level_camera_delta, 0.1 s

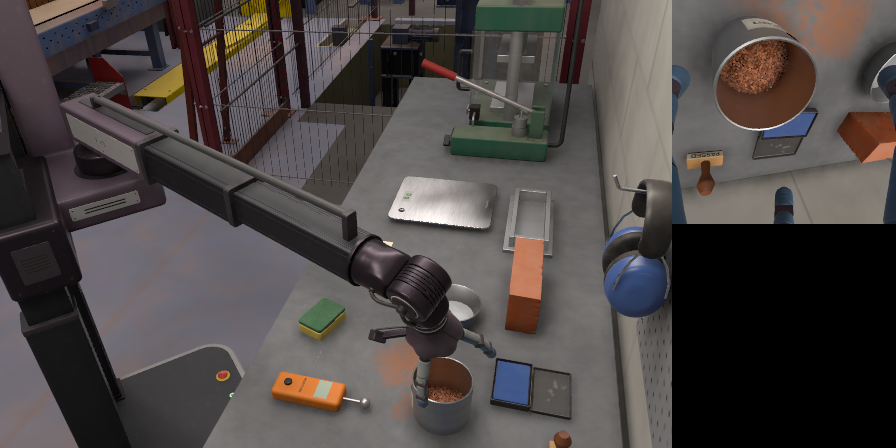R 132 775 737, 21 92 33, 50 -39 78, 142, tips 0 -82 147, 71 41 147, -71 41 147. Camera 926, -4 55 83, 100 7 0

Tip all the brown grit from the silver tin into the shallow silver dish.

R500526500500500500500
